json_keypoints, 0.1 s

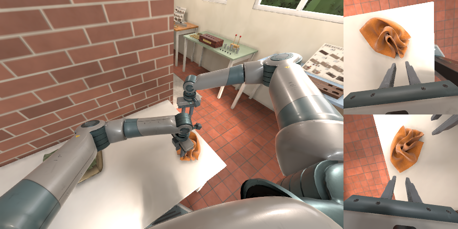R 602 -281 961, 0 0 -100, 11 99 0, 34. L 412 -167 920, 0 0 -100, -97 -23 0, 34. Base. Head -18 48. Camera 132 -27 1579, 63 -21 -75, -31 -95 0
{"right": {"points": [602.3, -281.1, 1080.7, 599.0, -307.8, 960.7, 605.2, -254.0, 960.7]}, "left": {"points": [412.2, -167.1, 1039.6, 385.8, -173.7, 919.7, 438.3, -161.1, 919.5]}, "base": [0.0, 0.0, 0.000], "head": [-0.314, 0.836]}

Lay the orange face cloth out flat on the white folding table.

{"left": {"points": [417.8, -169.7, 1028.6, 395.1, -173.5, 908.2, 444.5, -165.7, 909.0]}, "base": [0.0, -0.1, 0.000], "head": [-0.313, 0.836]}
